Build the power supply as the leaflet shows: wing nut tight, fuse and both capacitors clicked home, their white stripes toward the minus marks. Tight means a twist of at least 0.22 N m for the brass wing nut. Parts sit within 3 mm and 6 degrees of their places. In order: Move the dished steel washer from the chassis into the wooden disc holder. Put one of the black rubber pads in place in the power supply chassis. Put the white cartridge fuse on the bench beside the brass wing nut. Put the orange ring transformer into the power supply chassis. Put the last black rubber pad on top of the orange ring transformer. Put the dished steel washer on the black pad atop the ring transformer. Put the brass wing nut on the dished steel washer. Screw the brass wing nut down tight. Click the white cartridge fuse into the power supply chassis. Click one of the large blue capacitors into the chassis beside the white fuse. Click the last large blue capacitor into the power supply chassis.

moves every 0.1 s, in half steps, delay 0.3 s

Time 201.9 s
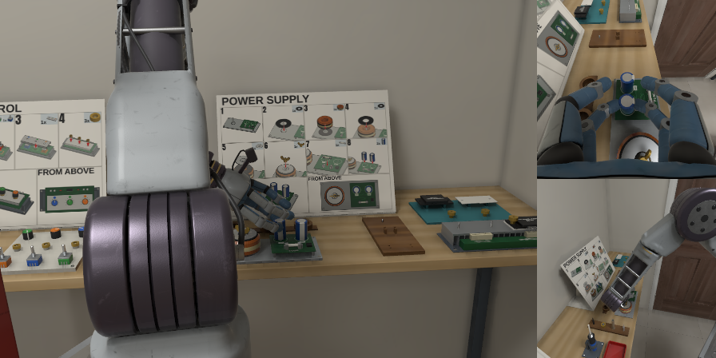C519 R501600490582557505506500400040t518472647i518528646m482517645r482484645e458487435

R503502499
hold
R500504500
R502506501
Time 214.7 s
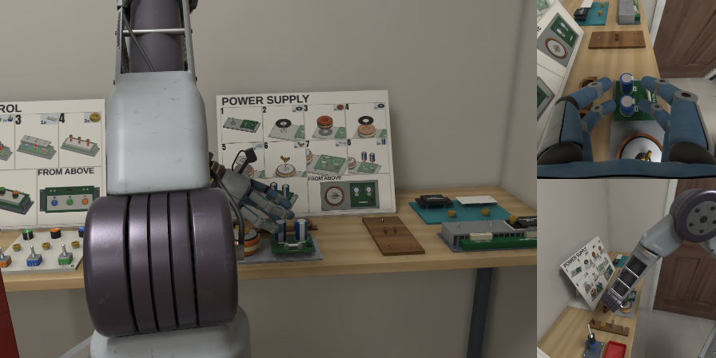C519 R501600490583556504505500400040t518472647i518528646m482526645r482474645e458488435

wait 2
R500494500t500499500i500501500m500504500r500496500
R500488500t500496500i500504500m500508500r500493500
R500482500t500492500i500508500m500511500r500490500
R499476497t500490500i500510500m500512500r500489500
R497454489t500489500i500512500m500512500r500488500
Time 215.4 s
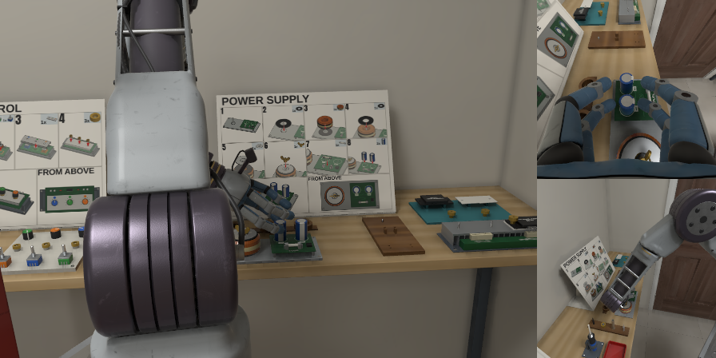C519 R501599490583556504505500400041t518472647i518528646m482526647r482473647e458487434

R495432476t500491500i500510500m500510500r500490500
R490418457
R486416444
R488426445
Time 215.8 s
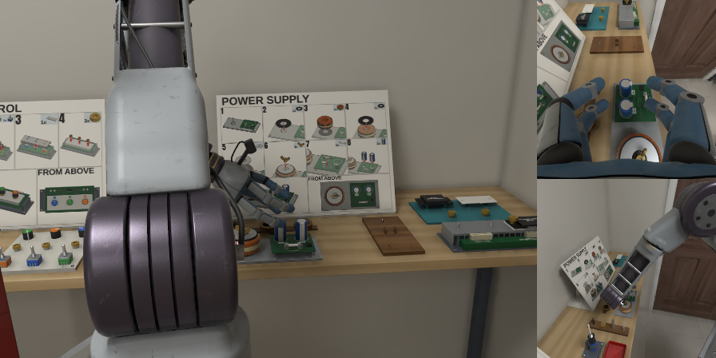C519 R501592488583556504505500400064t518459647i518540646m482540647r482460647e458480428

R491444456
R495470476
R498490492
hold
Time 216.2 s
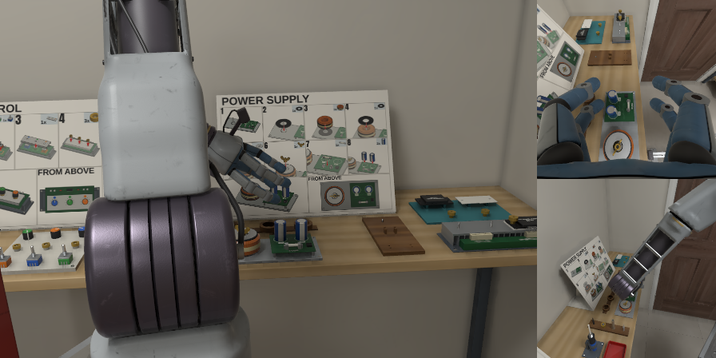C519 R499575477583556505506500400072t518456647i518544646m482544647r482456647e459467414

hold
hold
hold
hold
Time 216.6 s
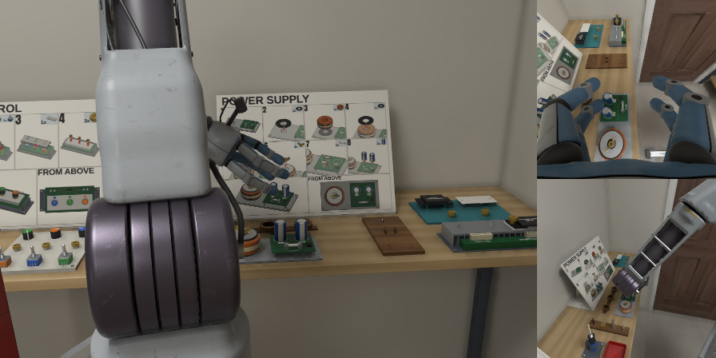C519 R498573475583556504505500400072t518456647i518544646m482544647r482456647e459466412

hold
hold
hold
hold
